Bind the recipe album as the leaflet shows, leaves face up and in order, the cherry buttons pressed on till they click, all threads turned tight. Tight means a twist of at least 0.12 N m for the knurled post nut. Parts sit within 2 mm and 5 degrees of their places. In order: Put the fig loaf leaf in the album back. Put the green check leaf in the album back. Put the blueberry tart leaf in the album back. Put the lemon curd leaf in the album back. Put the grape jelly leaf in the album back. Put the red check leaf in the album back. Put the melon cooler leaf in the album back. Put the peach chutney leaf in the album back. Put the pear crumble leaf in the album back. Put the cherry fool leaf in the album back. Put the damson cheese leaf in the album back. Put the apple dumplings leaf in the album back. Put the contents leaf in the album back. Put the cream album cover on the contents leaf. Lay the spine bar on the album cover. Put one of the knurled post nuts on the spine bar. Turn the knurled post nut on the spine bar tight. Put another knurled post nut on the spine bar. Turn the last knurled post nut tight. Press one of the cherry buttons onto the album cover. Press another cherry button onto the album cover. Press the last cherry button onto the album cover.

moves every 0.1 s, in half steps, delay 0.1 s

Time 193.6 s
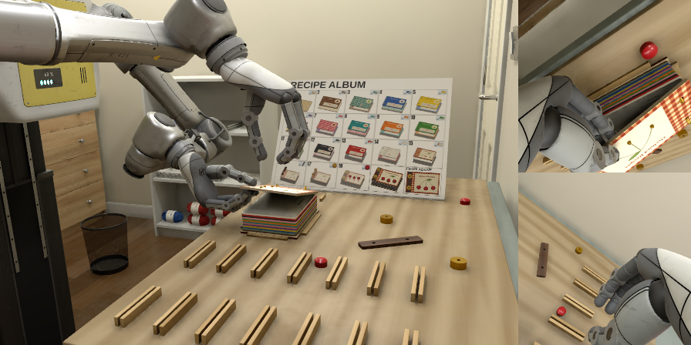C514 R502536424500600500593500464024t515530634i525571636m506571635r488571632e409487376 L490564473594498465504401515003t517461634i525442636m506443635r488446632e459557571

L492502502516500539500t500503500i500496500m500496500r500496500
L492502502515500537500t499505500i500493500m500493501r500496498
L492502502512498536500t499503500r501490499
L490500501510498528500t500501500r501491499
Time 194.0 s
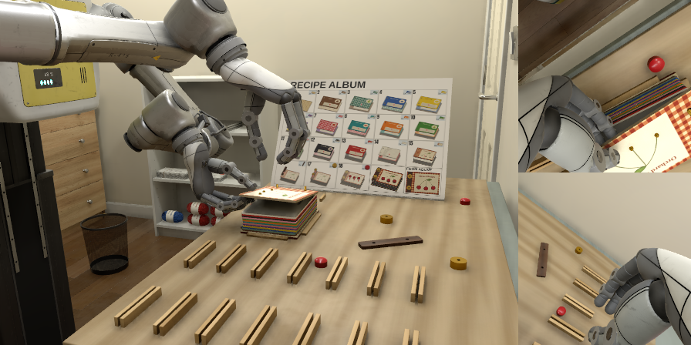C514 R502536424500600500593500464024t515530634i525571636m506571635r488571632e409487376 L489567473589529466532405503012t516465634i525436636m506437635r488441631e461556566

L490500501507500519500t500499500m500498500r501490500
L488500503r500496500
L488502503r500501501
L488502503
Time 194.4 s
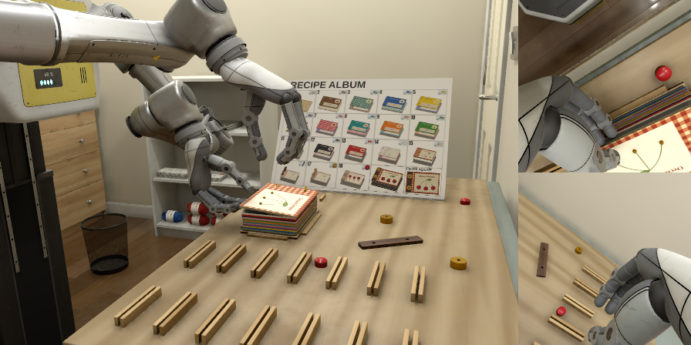C514 R502536424500600500593500464024t515530634i525571636m506571635r488571632e409487376 L487568473585541468543410499015t516465634i525434636m506434635r489430631e461556563

L488502503
L488500503
L488498503
L492498502
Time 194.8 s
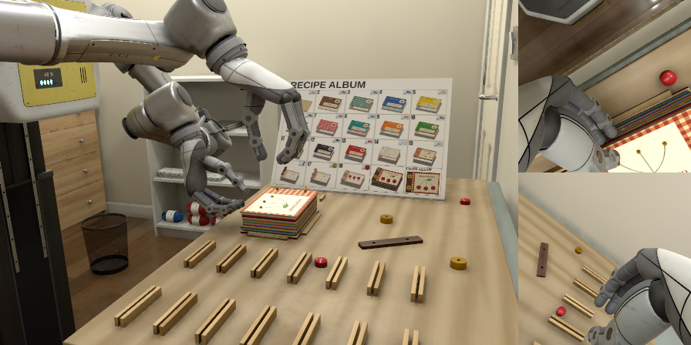C514 R502536424500600500593500464024t515530634i525571636m506571635r488571632e409487376 L485568473586541468543410499014t516465634i525434636m506434635r489433631e460556563

hold
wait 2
Rt500498501i500503501m500498499
Rt498488502i499515503m499487490r500493495
Rt496474502i497527502m499477471r500476478
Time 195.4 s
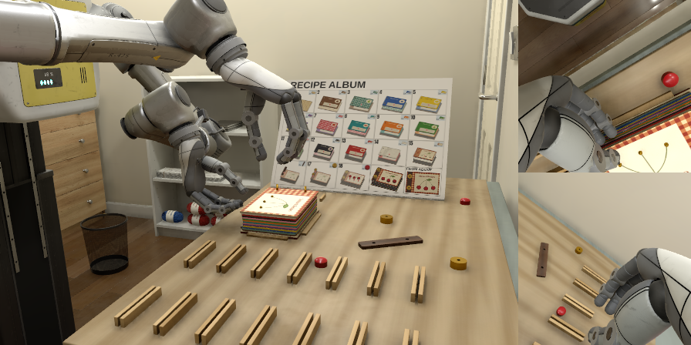C514 R502536424500600500593500464026t515529635i525573636m506569635r488571631e409487376 L484568473586541468543410499014t516465634i525434636m506434635r489433631e460557563

Rt495468499i494532499m500481460r500473460
Rt496472497i494526496m501493461r501483452
Ri495514496m501499476
Rm501499489r501501483
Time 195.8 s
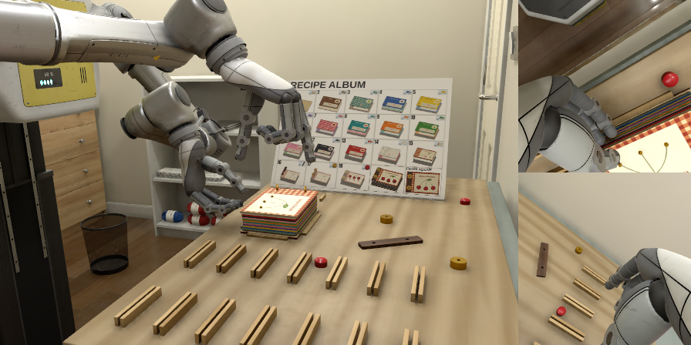C514 R502536424500600500593500464069t509494634i518610635m506548588r489542582e409487376 L484568473586541468543410499014t516465634i525434636m506434635r489433631e460557563

Rm500499496r500501493
hold
Rm500500499
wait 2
R501516504500468500500t501503501i500495502 L465498531503502495500
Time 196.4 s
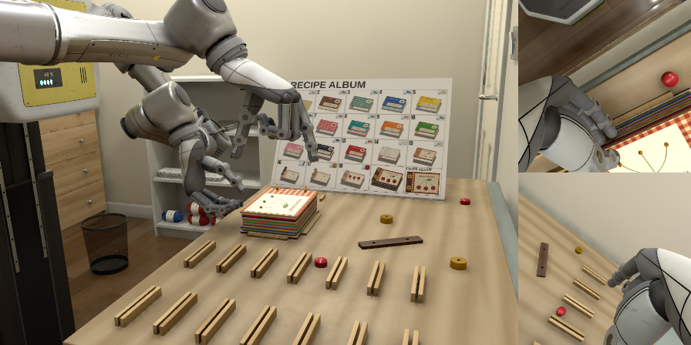C514 R502536424500600500593500464073t509490633i517612634m506547581r489543572e409487376 L484568473586541468543410499014t516465634i525434636m506434635r489433631e460557563

R506532505500434500500t501506501i500490502 L432500561505504490500
R506542505500414500500t502509501i500487501 L414500577507506488500
R507538504501414498500t502510500i500489500e480494489 L417500574509506487500
R508534506501426498500t502509500i500491498e494486495 L430504566507504490500e473518535
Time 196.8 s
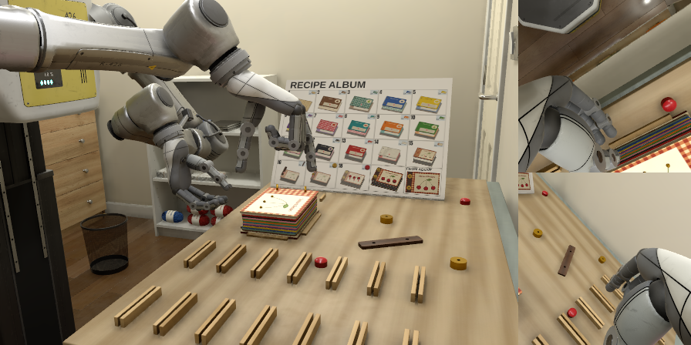C514 R503541425499600499600501500062t510496634i517601636m507547581r489543572e405488373 L473568483587537467538408495014t516465634i525434636m506434635r489433631e456559569

R507528504501438498500t502509498i500491494 L443506556505502490500e428544533
R507526504502444499500t502509495i500491492 L450510552504502493500e368572534
R507528502502436499500t503510492i500491490 L452520564505502494500e346566557
R505534503500424500500t502510490i500491493 L454538580e353542588
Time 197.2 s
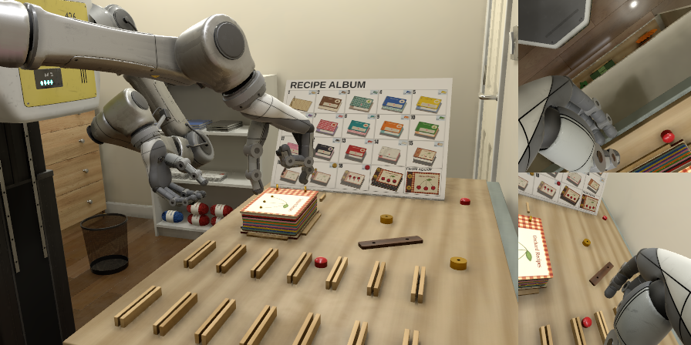C514 R505548425500600499589500546042t512509632i517588630m507547581r489543572e405485373 L461569494588533465532406491014t516465634i525434636m506434635r489433631e442567577

R510538505500416500500t502510493i500496497e552532535 L463552590e376514613
R513540509500414500500t501507496i500496499 L474562591e415488624
R511546509501412502500t500500499 L480566589e449468627
R510552507501412502500t500498500 L480566589502500499500
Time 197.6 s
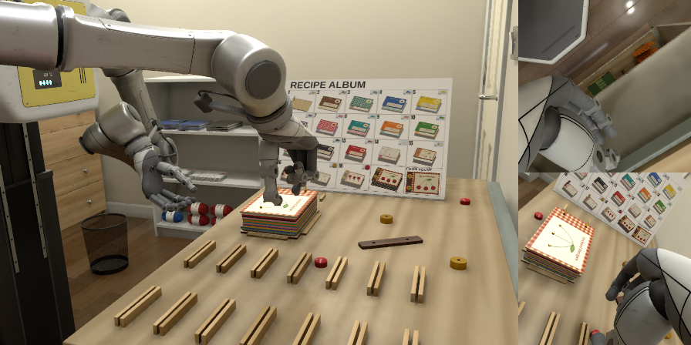C514 R506555425501600500557500582027t515520623i517581624m507547581r489543572e414489379 L454577508588533465531405489014t516465634i525434636m506434635r489433631e417572598

R513572509498416501500t500499500i500499500 L477566588
R513592509496422501500t501503500 L477566588501500502500
R507572508496448501500t500499500 L477566588
R502532506497476503500t500503499i501496499m500500499r500500499 L477566588
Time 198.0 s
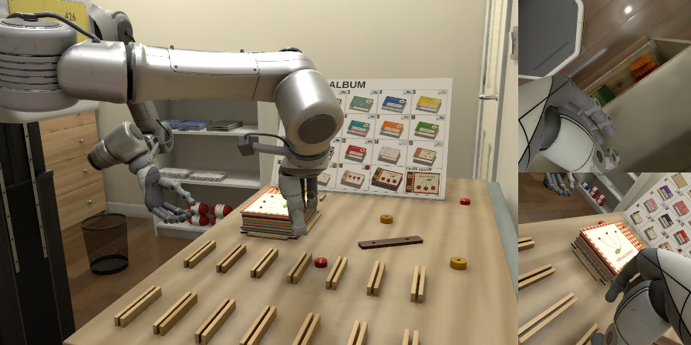C514 R510571427501600500494500600026t515520622i517578623m507547581r489543572e430500396 L450593528588533466531406488014t516465634i525434636m506434635r489433631e410561622

Rt500502500i500500501r501500500 L475564586
Rt500503500i500498500r500500499 L476562584501500502500
R496500499i499502500r500500501 L486544558
Rm500500501 L493520527
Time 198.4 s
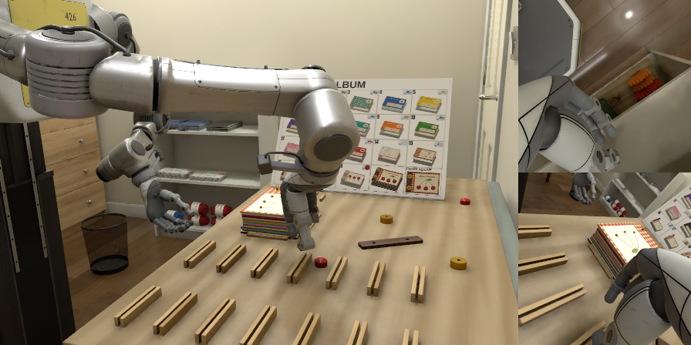C514 R510575427500600499483501599023t515523622i517576624m507547580r490543571e435502403 L446605544588533466531406489014t516465634i525434636m506434635r489433631e406548639

R498500501i500502500
L499498498502502501500
hold
Rr500500499 L498498501500500500500
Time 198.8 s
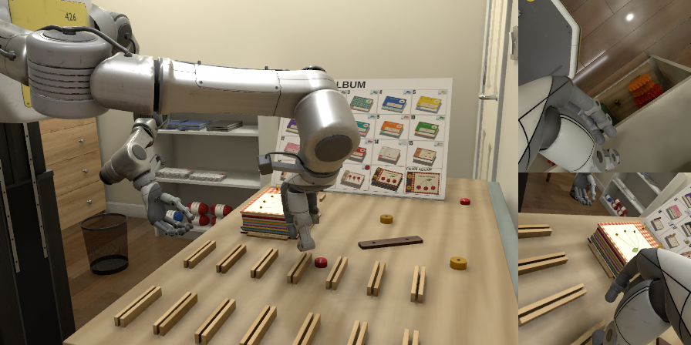C514 R510575427500600499483501599023t515523622i517578623m507547581r489543572e435502403 L445609549588534466532406488014t516464634i525434636m506434635r489433631e405546641

hold
hold
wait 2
R496498499 L498498499
R495498497 L499498496
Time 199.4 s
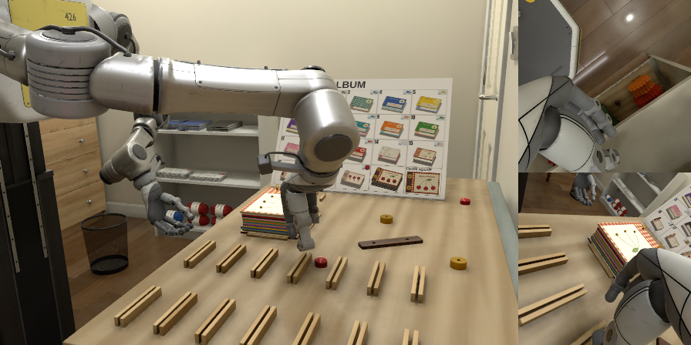C514 R510575427500600499483501599023t515523622i517578623m507547581r489543571e435502403 L445609550587534466532406488014t516464634i525434636m506434635r489433631e406546641

hold
hold
hold
hold
B505504500
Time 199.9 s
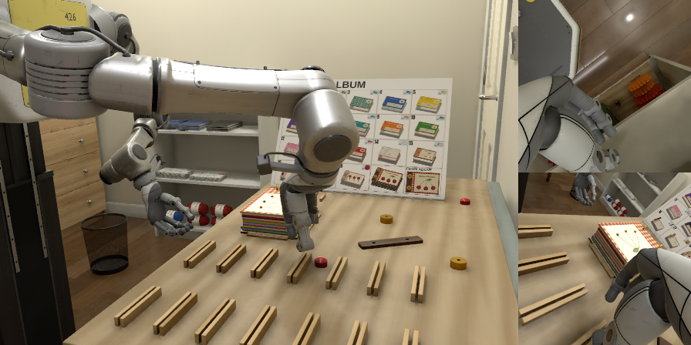C514 R510575427500600499483501599023t515523622i517578623m507547581r489543571e435502402 L445609549587534466532406488014t516464634i525434636m506434635r489433631e406546641

B514512500
B526522499
B536531499
B543538500
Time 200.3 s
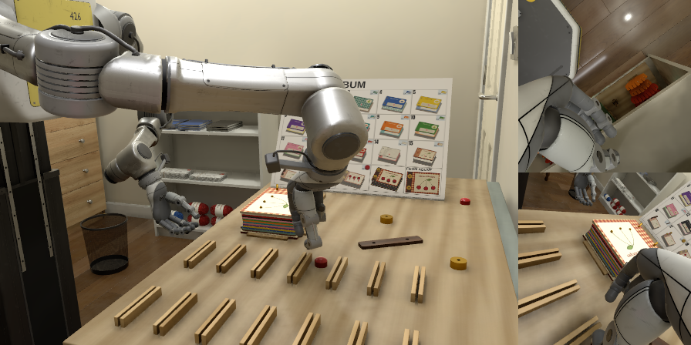C514 R515575428501600499483501599023t515523622i517578623m507547581r489543571e441502405 L451608551588534466532406488014t516464634i525434636m506434635r489433631e412546643

B546540500
B546540499
R493494498499500498500 B543537499
R493496498 B535531500
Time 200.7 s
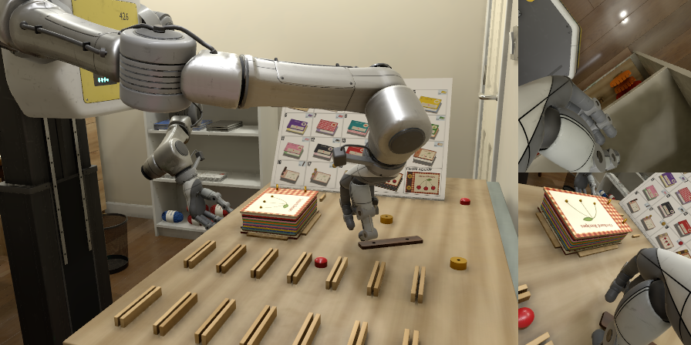C514 R540575437500600499483501599023t515523622i517578623m507547581r489543571e464502413 L475609559587534466532406488014t516464634i525434636m506434635r489433631e435546651

B525521500
L493498498 B513511500
hold
R491496496
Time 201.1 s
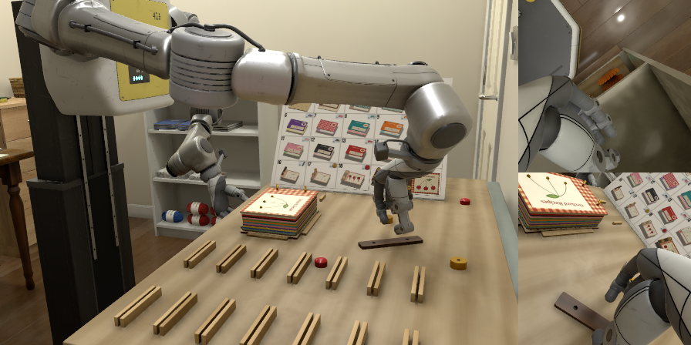C514 R553575442500600498483502599023t515523622i517578623m507547581r489543571e476502416 L489609564587535465532406488014t516465634i525434636m506434635r489433631e449546656

hold
hold
hold
hold
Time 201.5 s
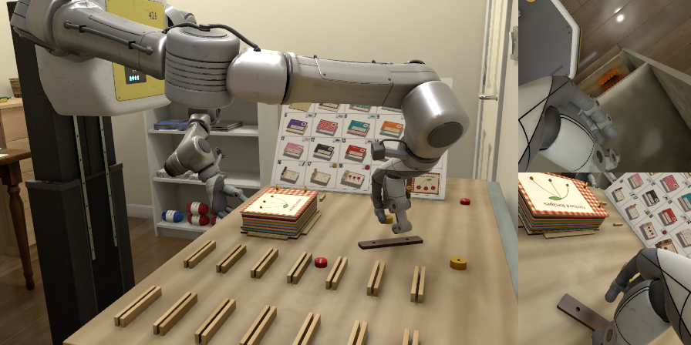C514 R552575441501600499483501599023t515523622i517578623m507547581r489543571e477502417 L488609564587534466532406488014t516464634i525434636m506434635r489433631e449546656

hold
hold
hold
hold
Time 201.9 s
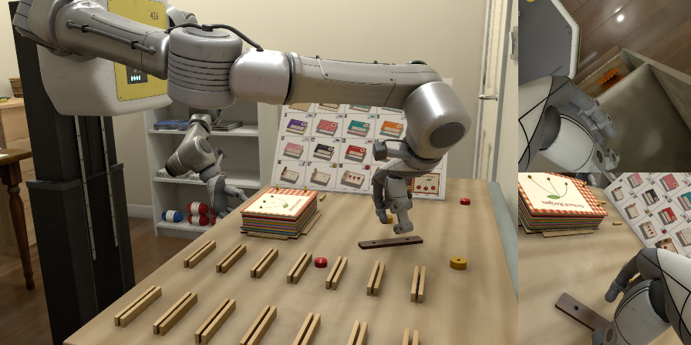C514 R553575442500600499483501599023t515523622i517578623m507547581r489543571e477502417 L488609564587534466532406488014t516464634i525434636m506434635r489433631e449546656

R498516509t500502500i500498500
R498530515t500503500i500497500m500500499
R497532511t500501500i500499500
R499522502
